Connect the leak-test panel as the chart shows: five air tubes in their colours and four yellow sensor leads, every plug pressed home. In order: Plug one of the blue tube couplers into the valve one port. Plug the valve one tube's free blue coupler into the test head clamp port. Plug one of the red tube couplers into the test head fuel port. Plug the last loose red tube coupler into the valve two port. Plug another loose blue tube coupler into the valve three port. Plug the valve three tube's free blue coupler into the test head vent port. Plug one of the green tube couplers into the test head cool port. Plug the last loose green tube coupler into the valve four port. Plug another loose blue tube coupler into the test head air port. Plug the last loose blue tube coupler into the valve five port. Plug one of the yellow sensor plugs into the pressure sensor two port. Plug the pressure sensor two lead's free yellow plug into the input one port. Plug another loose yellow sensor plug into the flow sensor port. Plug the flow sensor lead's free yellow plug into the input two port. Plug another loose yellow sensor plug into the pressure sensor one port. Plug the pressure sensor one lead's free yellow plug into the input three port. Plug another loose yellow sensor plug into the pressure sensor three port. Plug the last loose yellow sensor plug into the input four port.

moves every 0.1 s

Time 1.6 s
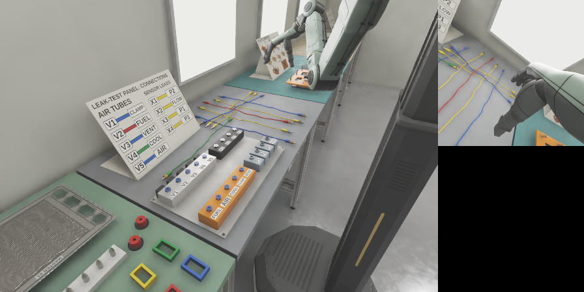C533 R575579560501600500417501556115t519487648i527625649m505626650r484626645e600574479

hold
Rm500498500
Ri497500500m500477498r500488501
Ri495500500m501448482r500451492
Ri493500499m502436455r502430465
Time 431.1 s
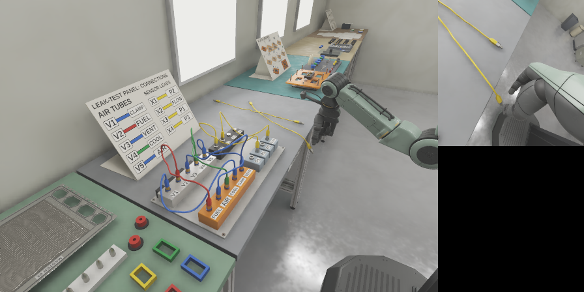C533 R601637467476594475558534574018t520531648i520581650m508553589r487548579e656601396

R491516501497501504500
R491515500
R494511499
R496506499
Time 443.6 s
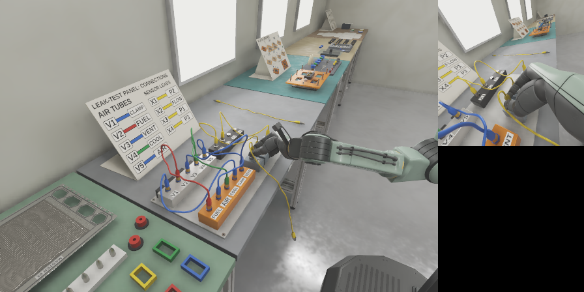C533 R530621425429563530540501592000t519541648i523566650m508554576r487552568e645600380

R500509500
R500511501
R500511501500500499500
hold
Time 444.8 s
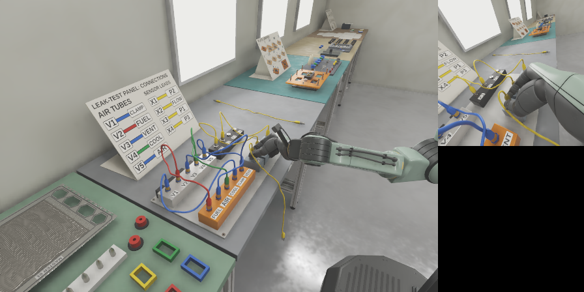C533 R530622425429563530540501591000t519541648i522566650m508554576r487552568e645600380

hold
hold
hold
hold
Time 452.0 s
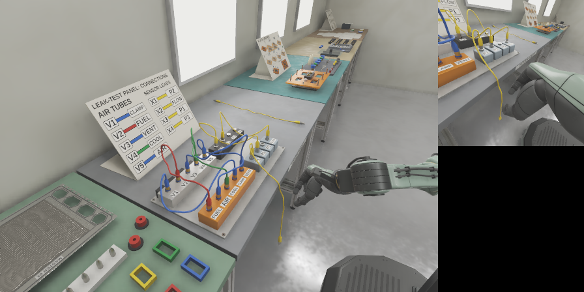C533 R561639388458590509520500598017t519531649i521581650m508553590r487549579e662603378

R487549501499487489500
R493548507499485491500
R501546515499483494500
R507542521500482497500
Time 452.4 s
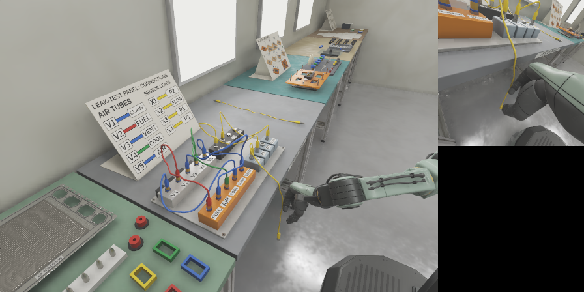C533 R556662390472596499499501600017t519531649i521581650m508553590r487549579e662603378

R511536523500482501500
R511529521499482504500
R509524518498483506500
R506518514498483507500
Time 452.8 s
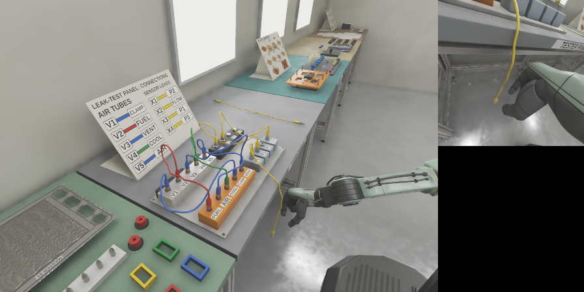C533 R561678399472595489469502595017t519531649i521581650m508553590r487549579e674603380

R504514511497483507500
R503511510496485507500
R502509509496487507500
R501508508497488506500
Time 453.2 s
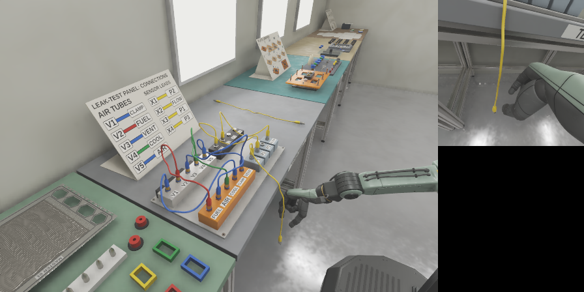C533 R562684403468591476448504585017t519531649i521581650m508553590r487549579e679603378

R501507506497489505500
R501506506498491504500
R501505506498492504500
R501505506497493504500
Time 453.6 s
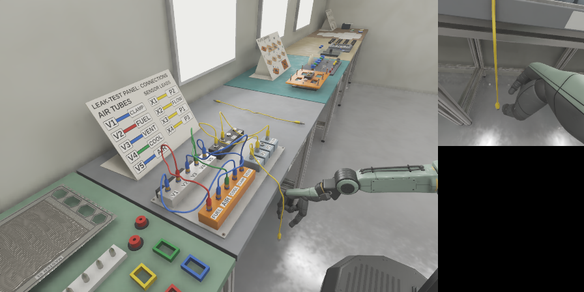C533 R562687405466589468436503577017t519531649i521581650m508553590r487549579e679603377

R501506506497493503500
R500506505497492502500
R500506505497492502500
R500506505497492503500
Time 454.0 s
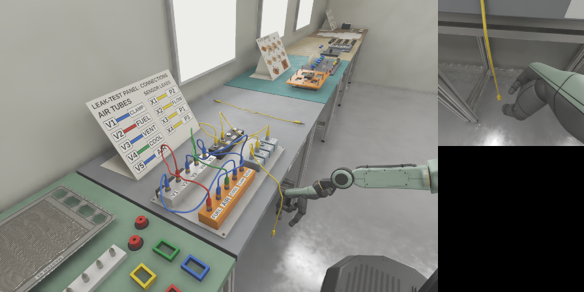C533 R563690407467585459427504568017t519531649i521581650m508553590r487549579e675603378

R500507506496490503500
R500508506496489503500
R500507505497491503500
R500505504497493502500
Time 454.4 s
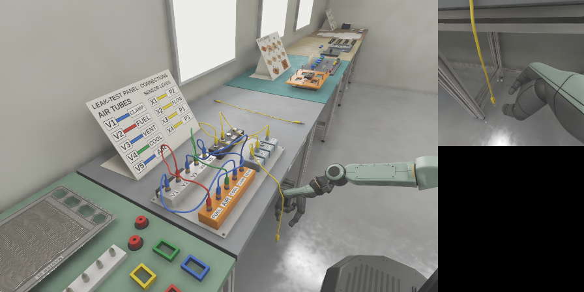C533 R563692409469581451418504557017t519531649i521581650m508553590r487549579e667603382

R500502503
hold
hold
hold
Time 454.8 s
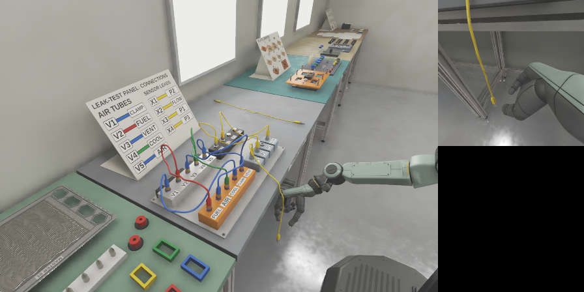C533 R563693410470580447415504553017t519531649i521581650m508553590r487549579e665603383

hold
hold
hold
hold
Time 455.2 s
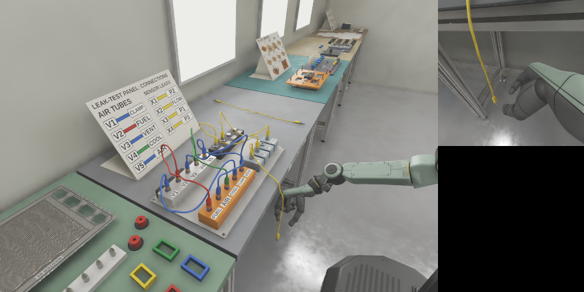C533 R563693410470580448416504553017t519531649i521581650m508553590r487549579e665603383

hold
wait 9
R495508492498505502500
R490515483497510504500
R489518481497511504500
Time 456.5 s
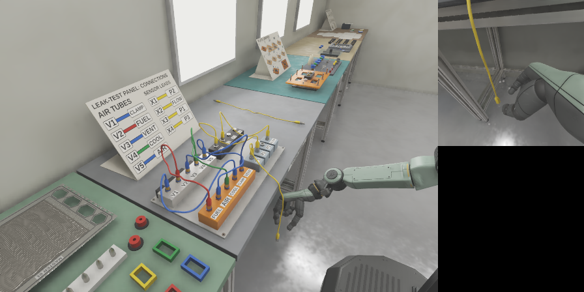C533 R560696406464578448420503559017t519531649i521581650m508553590r487549579e665603383

R490517483497510503500
R491515485498507502500
R492511488
R495506494
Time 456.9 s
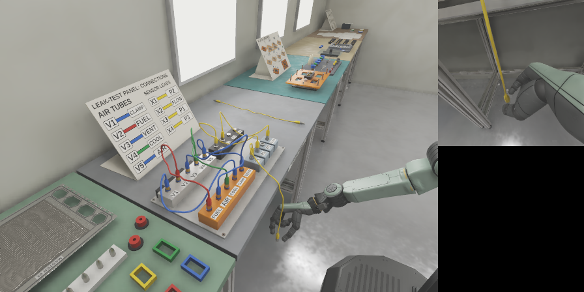C533 R556702400457575450426502567017t519531649i521581650m508553590r487549579e661603384

hold
hold
Rt500502500i499499500
Rt500505500i500496500
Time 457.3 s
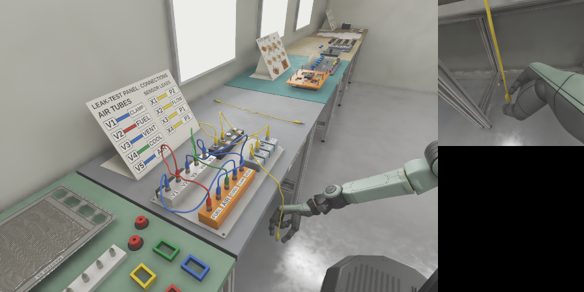C533 R555703400457575450426502567016t519532649i520581650m508553590r487549579e660603385

Rt500505500
Rt500505500i500495500
Rt500504500i500495500
Rt500503500i500495500
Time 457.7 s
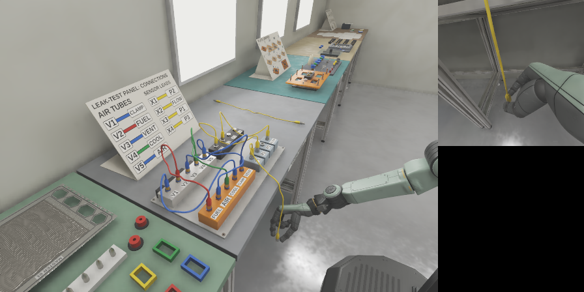C533 R555703400457575450426502567008t519537649i521576650m508553589r487549579e660603385

Rt500504500i501495500
Rt500504500i501495500
Rt500504500i501495500
Rt500501500i500497500
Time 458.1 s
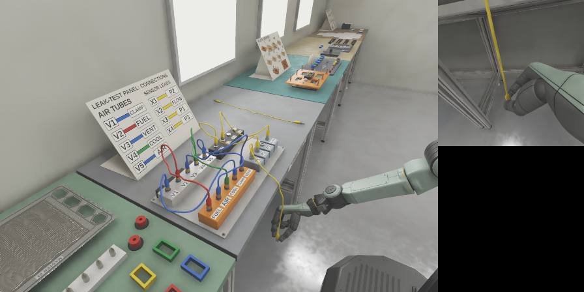C533 R555703400457575450426502567002t519541649i522570651m508553589r487549579e660603385

Rt501509497i501491497m500500499r500500499
Rt502519493i503481492m500500496r500500496
Rt503527489i505474488
Rm500500496r500500496
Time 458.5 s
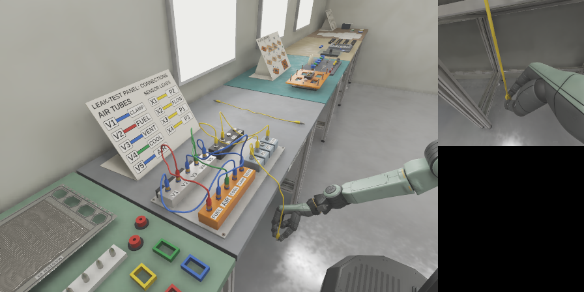C533 R555703400457575450426502567000t519543648i522568650m508553586r487549576e660603385

Rt504526490m500500496r500500497
Rm500500496r500500497
Rm500500496r500500497
Ri505475489m500500496r500501497
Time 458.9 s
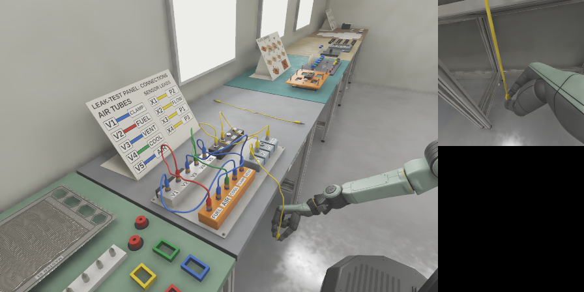C533 R555703400457575450426502567000t518543648i522568650m508553581r487549572e660603385

hold
Rm500500497r500501497
Rm500500497
hold
Rt505526490m500501498r499502499
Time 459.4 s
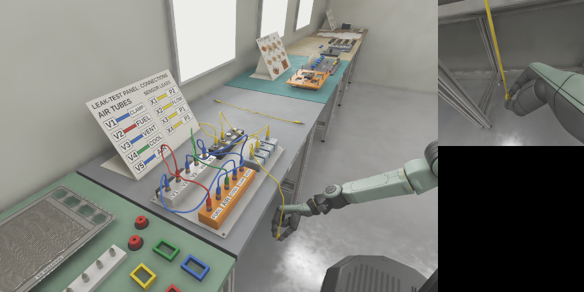C533 R555703400457575450426502567000t518543648i522568650m508553577r487550569e660603385

R500497499
R504486497498495502500
R510474494497489503500
R516465491496485503500
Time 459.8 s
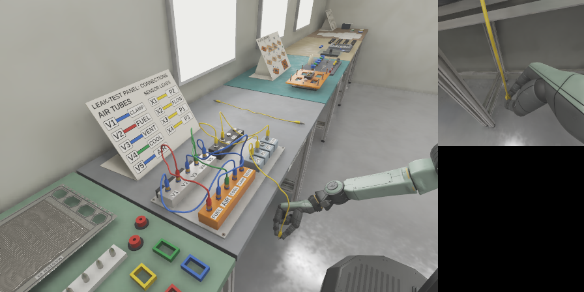C533 R557697398459573445421502561000t518543648i522568650m508554576r486552568e665603383

R518459490495483503500
R519457489495482503500
R518456489494482503500
R517456489494481502500
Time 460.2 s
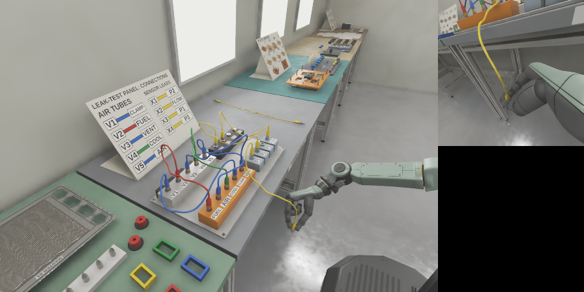C533 R565681393470568433409501542000t518543648i522568650m508554576r486552568e673603378

R517455489493481502500
R516454490493481502500
R513453492494482501500
R505450498496487500500
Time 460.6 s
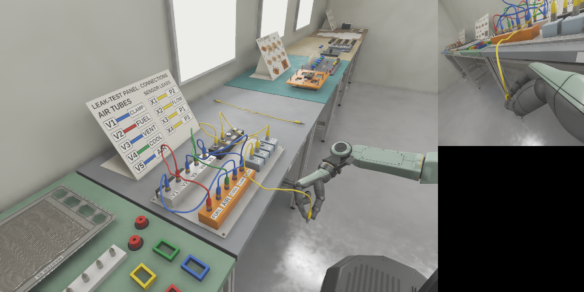C533 R574657388491561421401501512000t518543648i522568650m508554576r486552568e672603378

R497448505498493500500
R489448512501498500500
R484449516503501500500t506526490
R481451517503503500500
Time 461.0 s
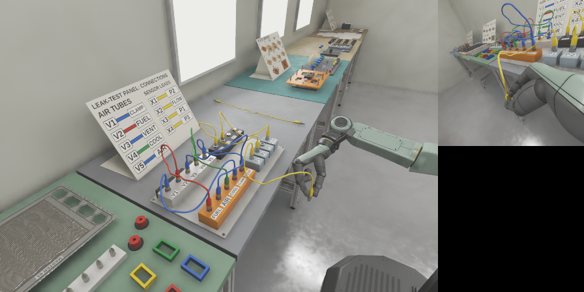C533 R570635392494563423400501509000t519543648i522568650m508554576r486552568e669603381

R480451517503504500500
R481451518504504500500
R482452517504504500500
R482452517504504500500
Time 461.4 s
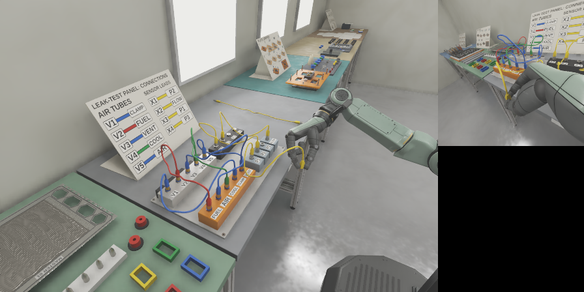C533 R562613401489568427401501515000t519543648i522568650m508554576r486552568e661603387

R481451517504504499500
R481451517504505499500
R481452517504505499500
R481452519504504500500
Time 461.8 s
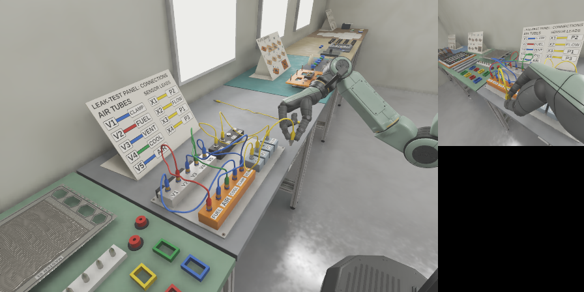C533 R554592409485573433403501523000t519543648i522568650m508554576r486552568e649600398

R480455523504503500500
R477463530503503499500
R473472537502503499500
R472484543502502500500
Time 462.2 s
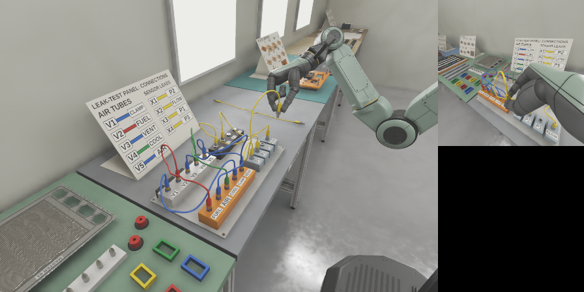C533 R543575422483576437404501527000t519543648i522568650m508554576r486552568e633591412

R472494546
R473501547
R474506547500502500500
R476514547500504500500
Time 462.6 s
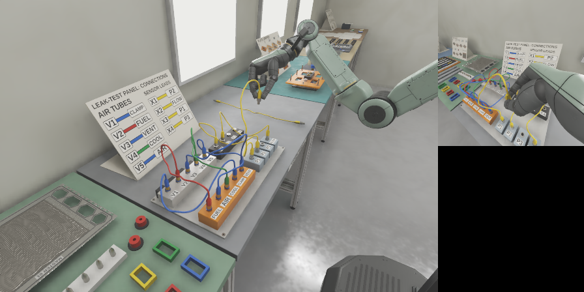C533 R532575443483576437404502528000t519543648i522568650m508554576r486552568e624581424

R477521544500505500500
R480529541499507500500
R483536538499509500500
R486541535499510500500
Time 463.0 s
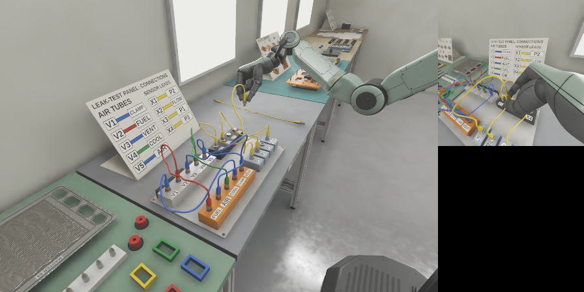C533 R523586462479575437407504536000t519543648i522568650m508554576r486552568e621574432

R488542534499511500500
R490541531498510500500
R491537527498509500500
R493527520500508500500t507526490
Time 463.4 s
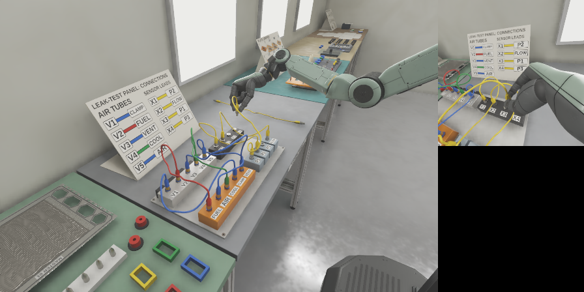C533 R518603476471572437412506548000t519543648i522568650m508554576r486552568e620570436

R495518512501505500500
R498509505501503500500
hold
hold
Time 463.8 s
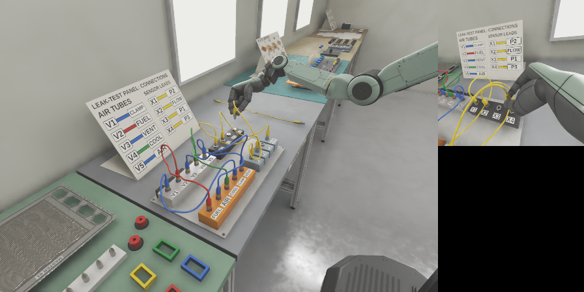C533 R516608480468572439415506552000t520543648i522568650m508554576r486552568e620569437

R500501500
hold
hold
hold
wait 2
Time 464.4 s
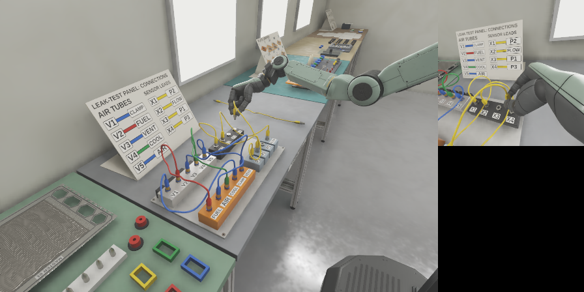C533 R516608480468572439415506552000t520543648i522568650m508554576r486552568e620570437

R493503487
R486507475500500501500
R486512474
R489515479500500501500
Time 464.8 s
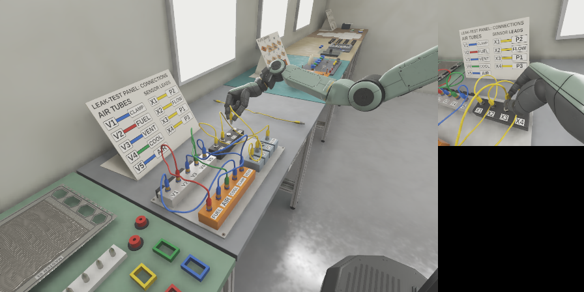C533 R512610473467572439415505552000t520543648i522568650m508554576r486552568e619573432

R494517488
R499518495499500501500
R500511499
hold
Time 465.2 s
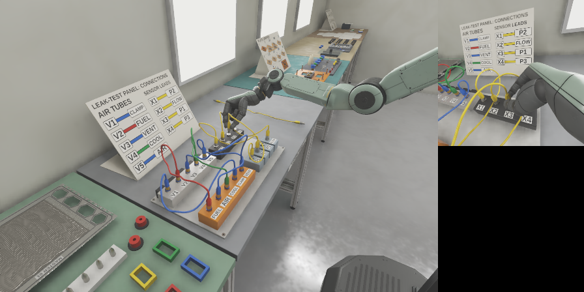C533 R510617468466571438415505552000t520543648i522568650m508554576r486552568e618574431

hold
R501500500
hold
hold
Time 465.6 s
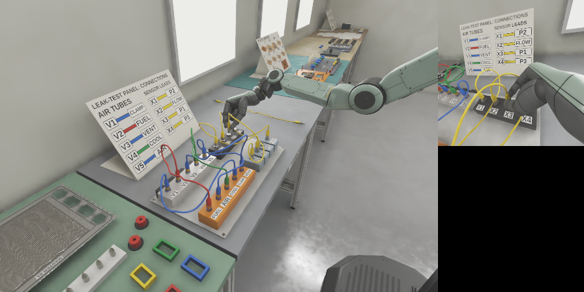C533 R510617468466571439415504552000t520543648i522568650m508554576r486552568e618574431

hold
hold
R499502500
R500504500
R500504500
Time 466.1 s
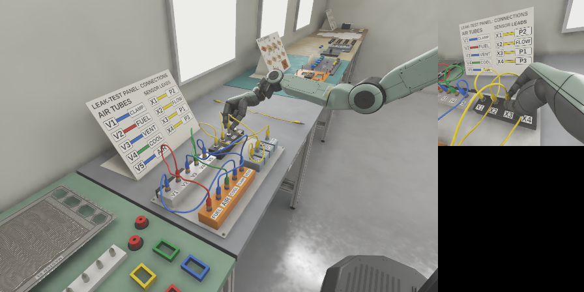C533 R510618468466571438415505552000t520543648i522568650m508554576r486552568e618573431

R500504500t503526490i505474489
R500505500
R500506500
R501506500
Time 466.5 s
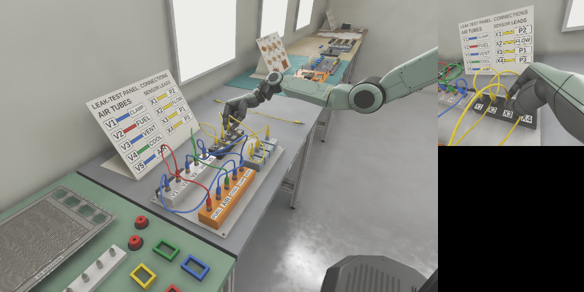C533 R510620469466571439415504552000t519543648i522568650m508554576r486552568e618573431

R501507500
R501508499
R500500500
hold
